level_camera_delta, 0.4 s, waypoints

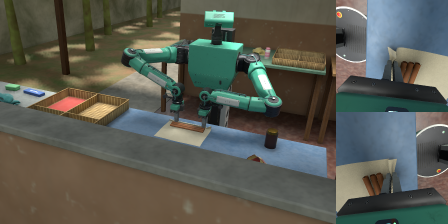R 76 889 1834, 0 100 1, 40 -1 92, 5. L 241 889 1761, 1 100 1, -40 1 -92, 5. Base. Camera 903, 1 41 91, 100 -2 0

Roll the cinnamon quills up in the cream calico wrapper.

R497487494506500497499 L499487496506500497499 B500500500
